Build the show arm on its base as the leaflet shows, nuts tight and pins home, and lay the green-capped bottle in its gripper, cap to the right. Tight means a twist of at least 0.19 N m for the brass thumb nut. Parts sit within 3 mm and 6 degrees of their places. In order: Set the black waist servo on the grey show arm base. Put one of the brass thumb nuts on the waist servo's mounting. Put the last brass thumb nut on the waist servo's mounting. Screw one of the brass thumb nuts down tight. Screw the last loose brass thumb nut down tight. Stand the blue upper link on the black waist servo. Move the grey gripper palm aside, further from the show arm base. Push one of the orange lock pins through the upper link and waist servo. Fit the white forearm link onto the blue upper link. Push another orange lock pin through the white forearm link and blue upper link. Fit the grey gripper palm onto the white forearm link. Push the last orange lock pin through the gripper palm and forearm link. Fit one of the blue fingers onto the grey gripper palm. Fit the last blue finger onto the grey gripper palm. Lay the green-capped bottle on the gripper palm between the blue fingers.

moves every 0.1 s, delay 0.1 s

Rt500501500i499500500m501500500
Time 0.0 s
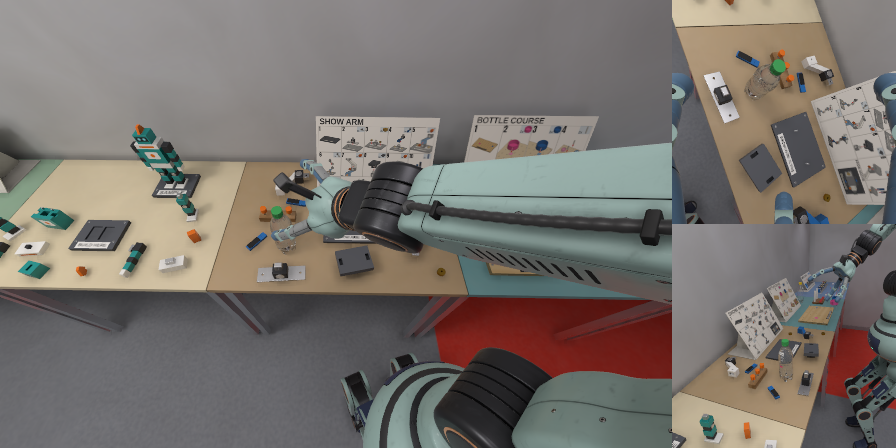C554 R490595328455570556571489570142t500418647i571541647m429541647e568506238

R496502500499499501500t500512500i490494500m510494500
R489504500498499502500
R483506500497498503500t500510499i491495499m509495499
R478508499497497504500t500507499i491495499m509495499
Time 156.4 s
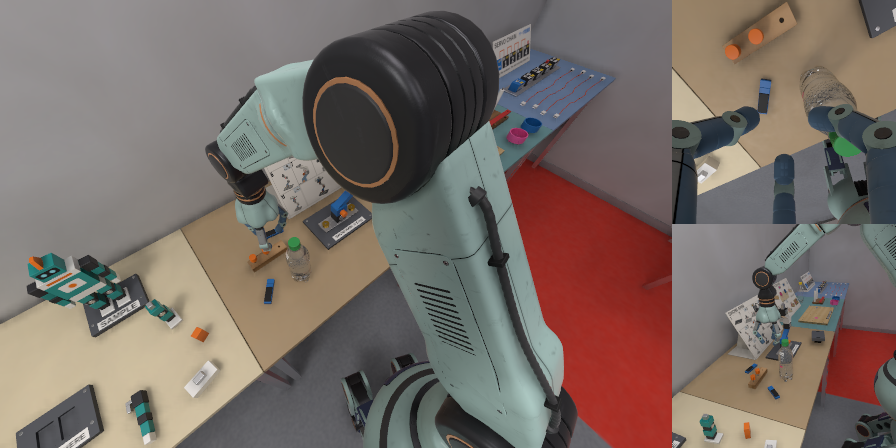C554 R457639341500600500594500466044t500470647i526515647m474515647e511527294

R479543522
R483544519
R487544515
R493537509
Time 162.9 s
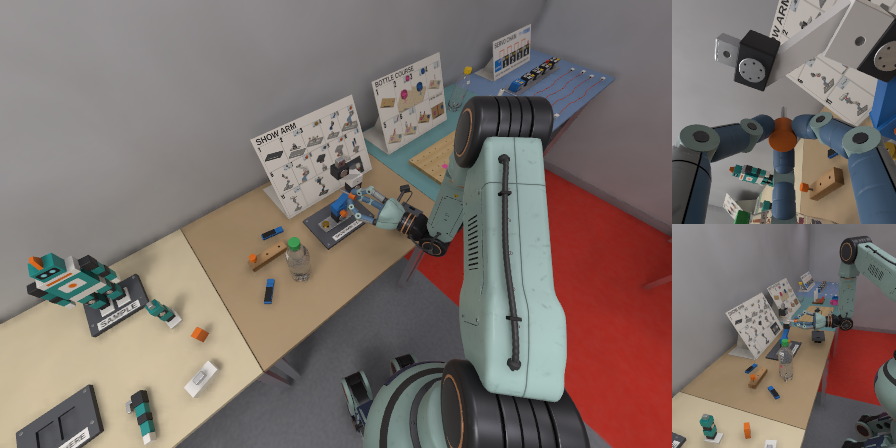C554 R515643376416497554489599488016t500483646i514508646m487508646e561559333

R533518515507517491500
R517512516504512493500
R503506514502507497500
R497502508501503499500
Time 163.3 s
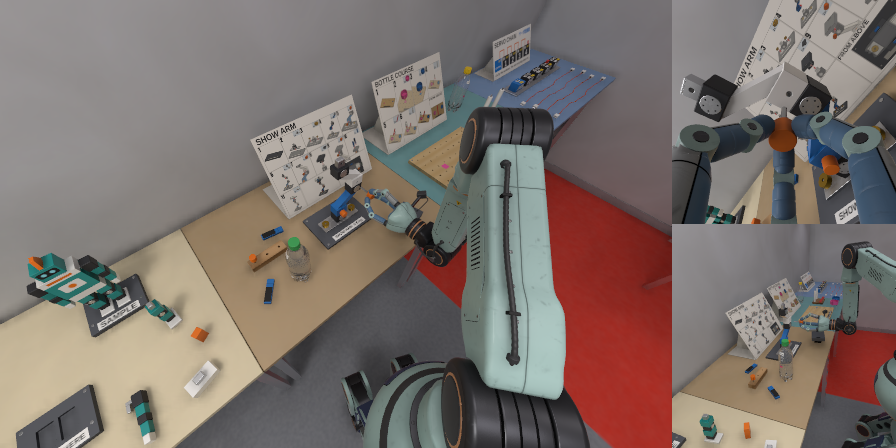C554 R529651384432500573500600500016t500483646i514508646m487508646e565564335

hold
hold
hold
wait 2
R499500502
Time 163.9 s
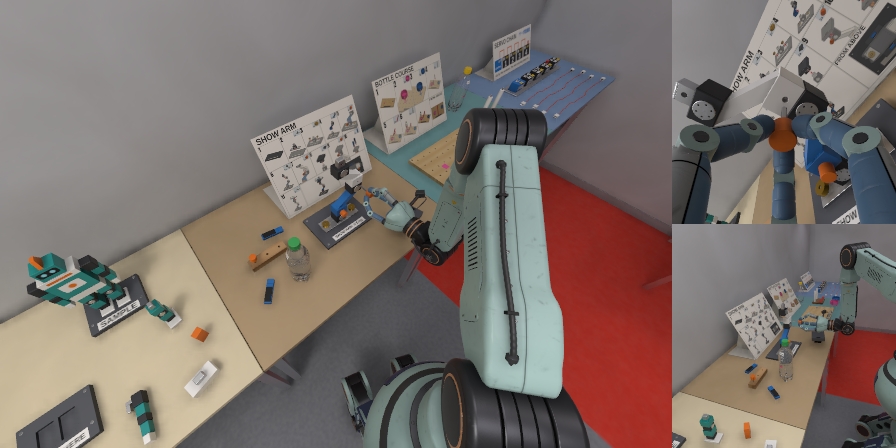C554 R529651385433500575501600500016t500483646i514508646m487508646e564565335

R498500504500501500500
R497500504
R497500504501501500500
R497500505501501501500t500515493m516488490
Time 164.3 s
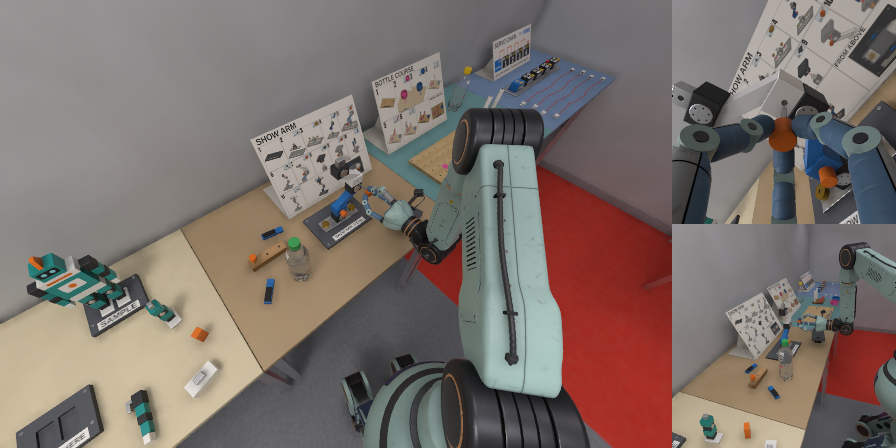C554 R528651387434500575501600501016t500483646i514508646m487508646e563565335

R497500505500501501500
R497500504500501500500
R496500504
R496500504
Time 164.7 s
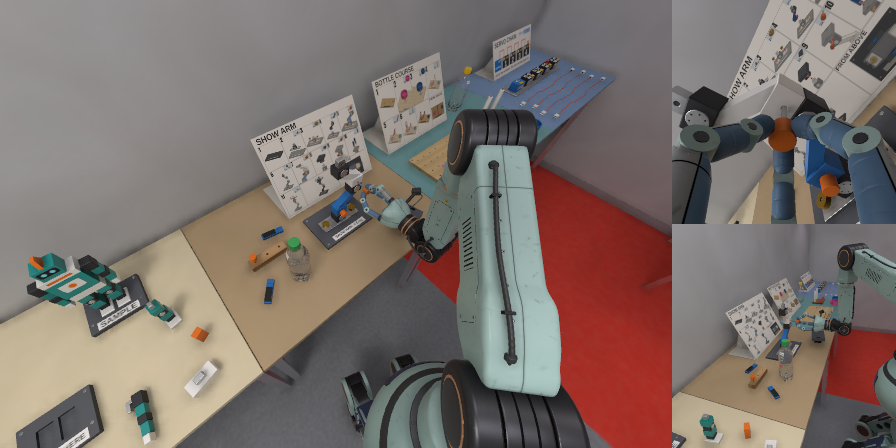C554 R527651389435499576500600501016t500483646i514508646m486507646e561566336

R497500505
R497500505
R497500504
R497500504
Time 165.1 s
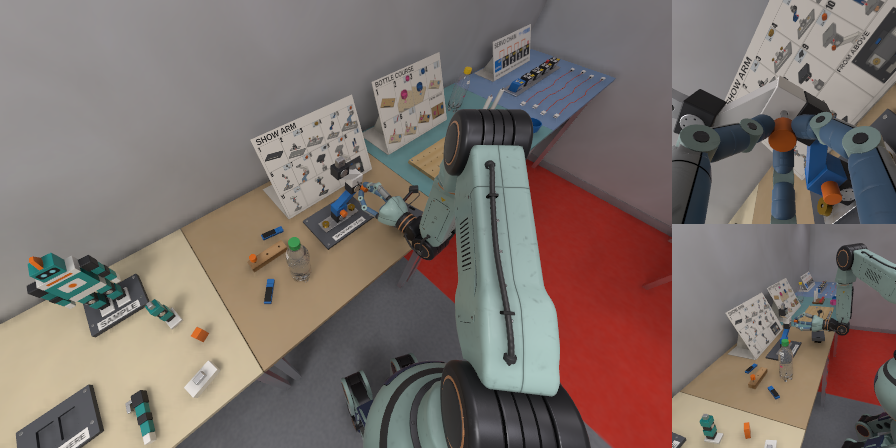C554 R525651391435499576500600501016t500483646i514508646m486507646e560566336

R496500504
R496500504
R496500504
R497500504
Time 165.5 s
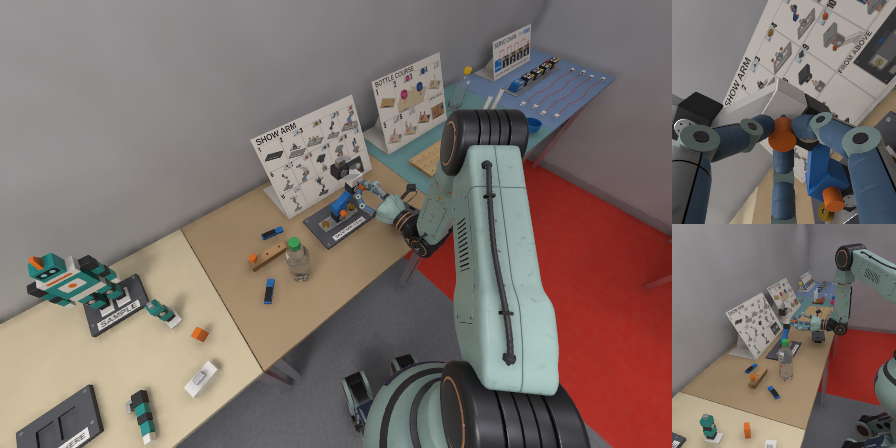C554 R523651392435499576500600501016t500483646i514508646m486507646e558566336

R497500504
R497500504
R497500504
R497500504
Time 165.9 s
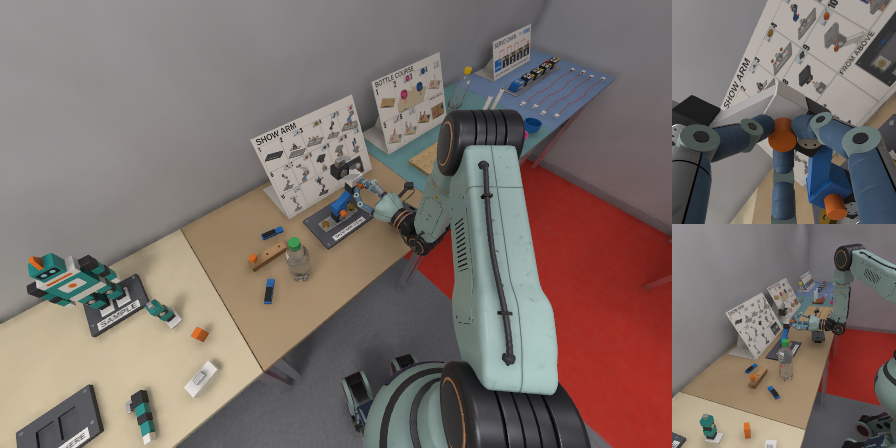C554 R522651394435499576500600501016t500483646i514508646m486507646e557566336

R496500504
R496500504
R497500504
R497500504i482488488m517490490
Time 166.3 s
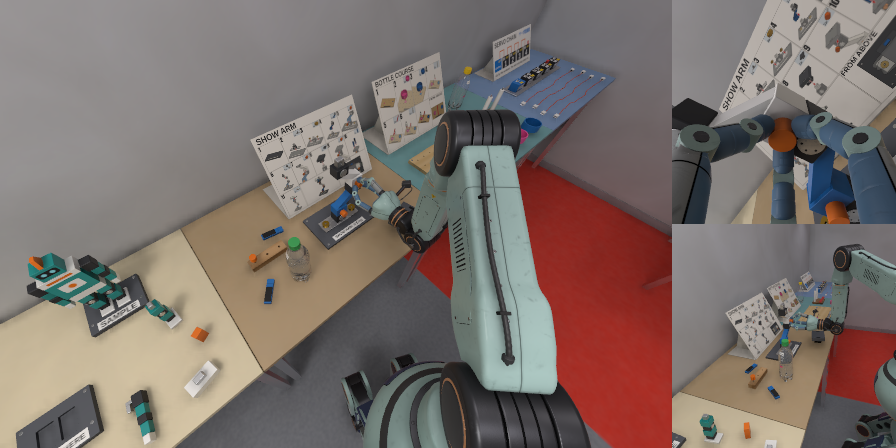C554 R520651396435499576500600501016t500483646i514508646m486507646e556566336

R496500505
R500500500
hold
hold
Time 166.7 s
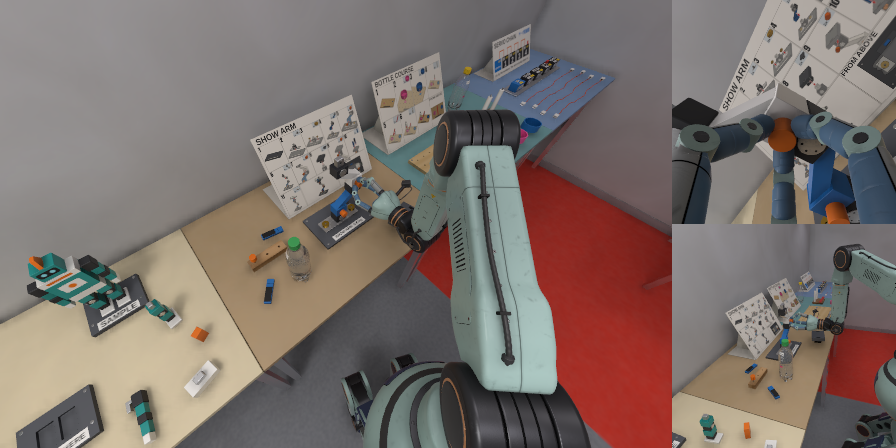C554 R520651396435499576500600501016t500483646i514507646m487507646e556566336

hold
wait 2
Rt500510496i489493494m510493495
Rt500502499i498499499m502499499
Rt500498500i501501500m499501500
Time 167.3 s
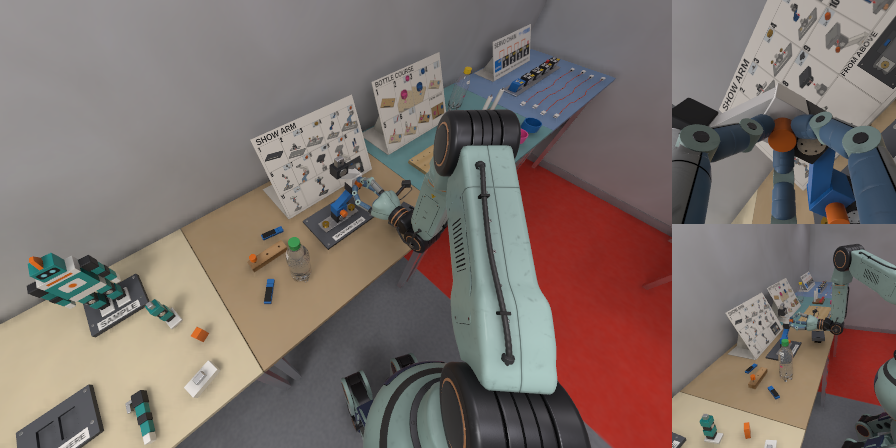C554 R520651396435499576500600501016t500483646i514507646m487507646e556566336

Rt500496500i503502500m497502500
Rt500492500i507504500m492504500
Rt500492500i508505500m491505500
Rt500496500i508505500m491505500
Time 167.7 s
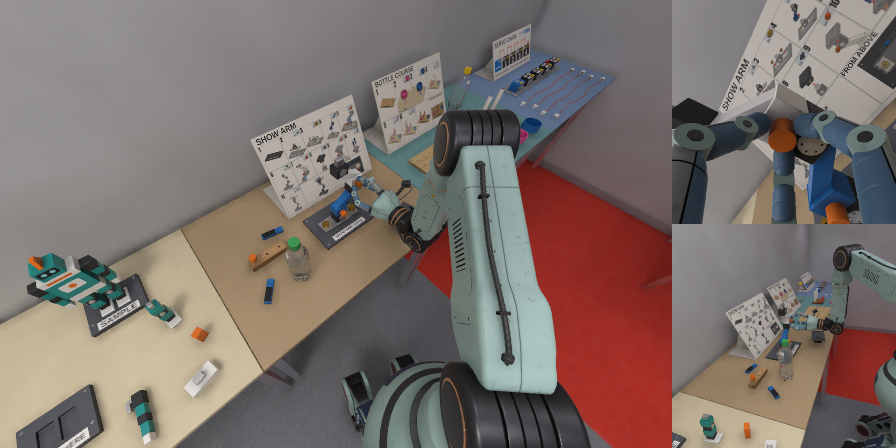C554 R520651396435499576500600501024t500478647i517509646m484509646e556566336

Ri507505501m493504500
hold
Rm498501501
R502501498m502499501
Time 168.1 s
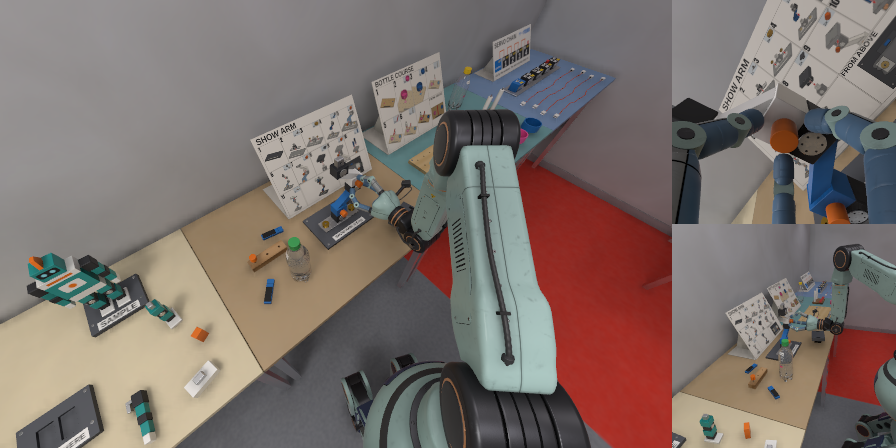C554 R520651396435499576500600501039t500474647i524514646m475514646e556566336

R507501492m503498500
R511500487i499499501
R512500486i497498500m502499500
R509500489
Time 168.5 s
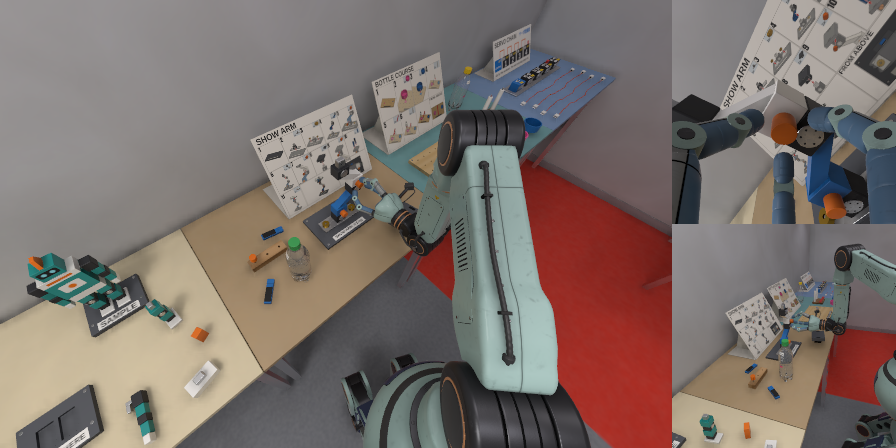C555 R523651393435499576500600501040t500474647i526515647m476513646e558566336

R504500494
hold
hold
R506502495495501499500t500496500i503502500m497502500
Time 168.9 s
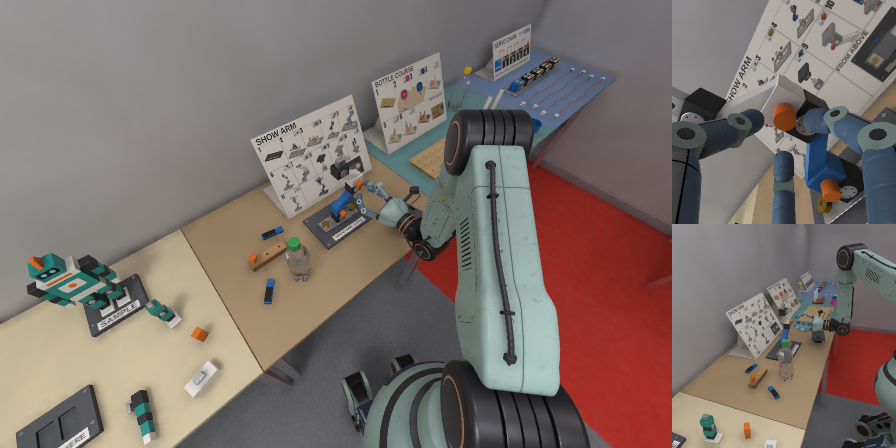C554 R525651390435499576500600501037t500474647i523513647m477513647e560566336

R511505491489502498500t500485500i513507500m486508500
R510507495481504496500t500474500i523513500m477514500
R507509501475506494500t500468500i529517500m471517500
R508508501472509493500
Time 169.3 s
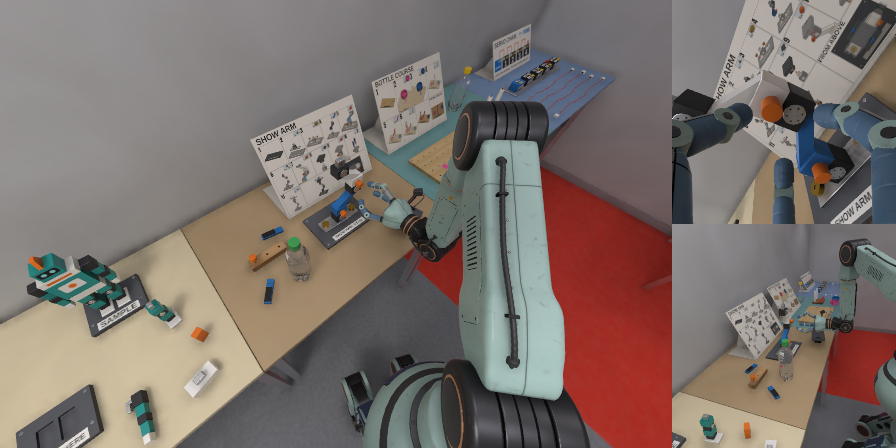C554 R529654388438513577503599486064t500459647i534520647m466520647e561559333

R511507497472512494500i512507499
R515504492472514494500
R518503489474516494500
R522506492475518494500
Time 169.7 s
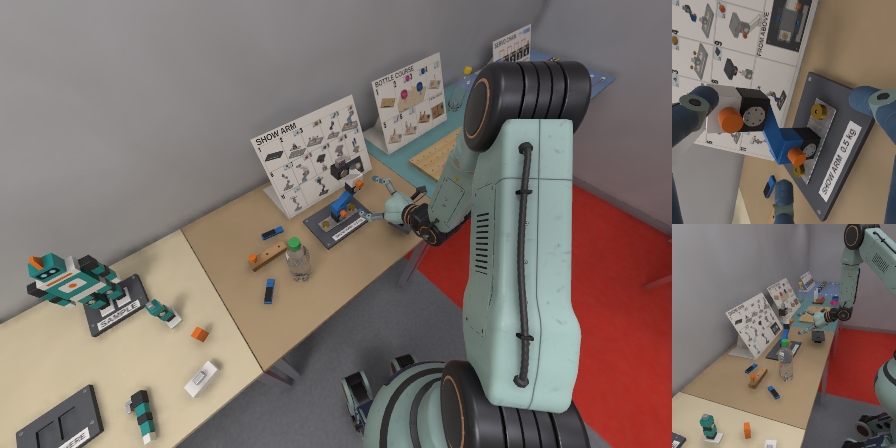C554 R533658387451545575505587451111t500437647i555532647m445532647e557543324

R524510499476520494500
R525513506478522494500
R526514511479523495500
R525511511480524495500
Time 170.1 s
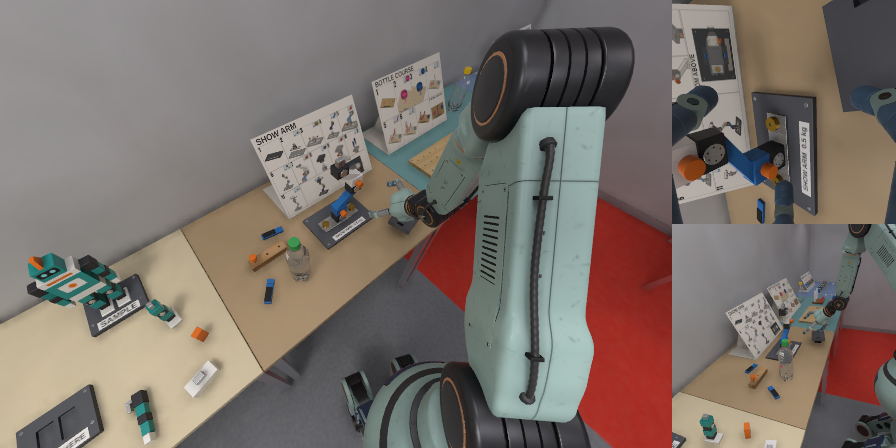C554 R543662385474573564493564424112t500436647i556532647m445532647e553534317

R524507509483524494500
R517502506489518495500
R508500503493512497500
R506499502495509498500
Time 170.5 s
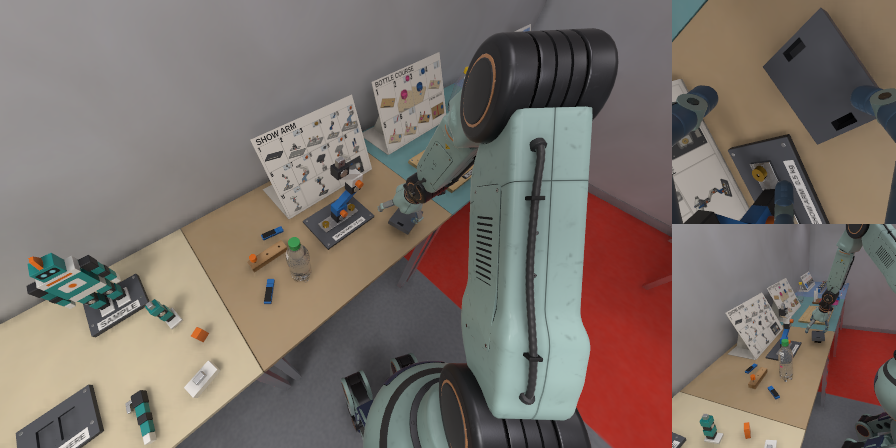C554 R555667388500589545467543416112t500436647i556532647m445532647e550535318

R508498503496508497500
R508498502497508497500
R507498502497508497500
R506498501496508497500
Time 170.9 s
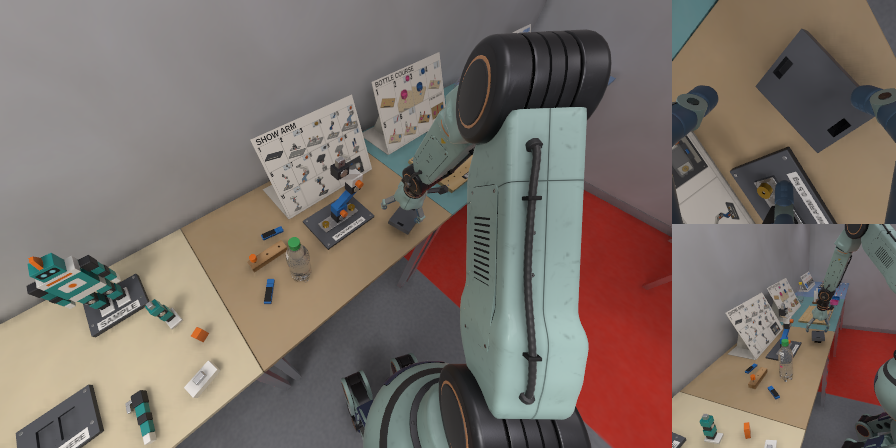C554 R558666388508592539457538418112t500436647i556532647m445532647e549535318

R506498502496508497500
R507500502496508498500
R508503502496509498500
R508507502497509497500
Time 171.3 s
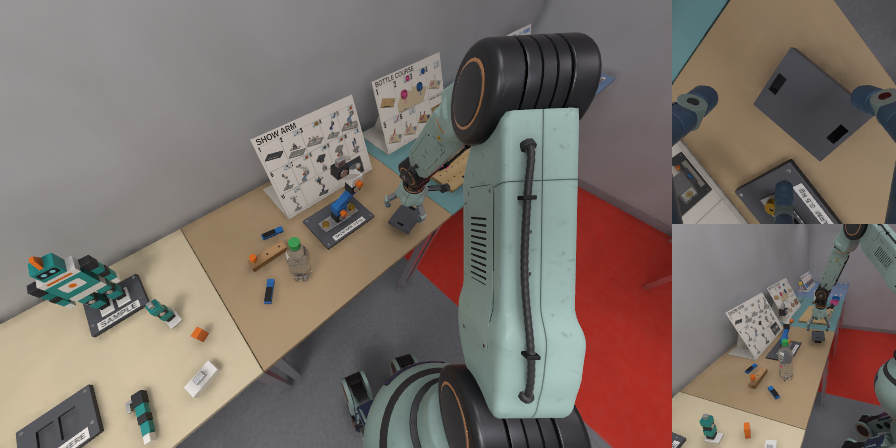C554 R561666389516593533450536421112t500436647i556532647m445532647e549536319

R506510503
R504511503
R502506502500500500500
hold
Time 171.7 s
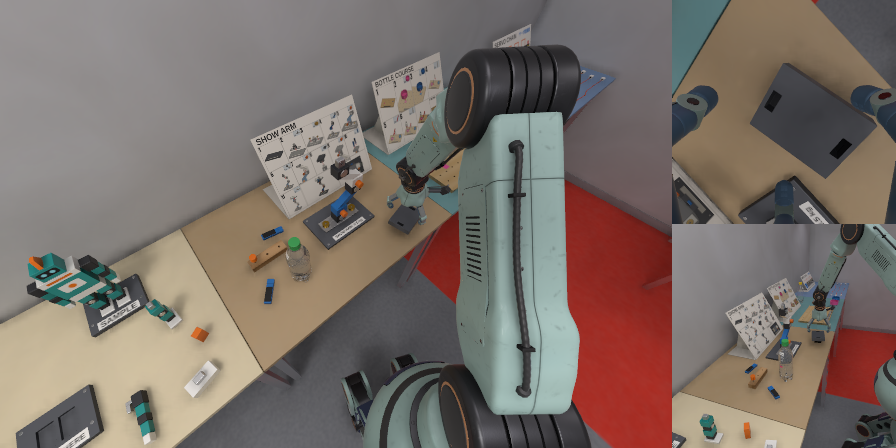C554 R564669390521594528444535425112t500436647i556532647m445532647e549540322

hold
hold
R500509502
R501517503499500500500
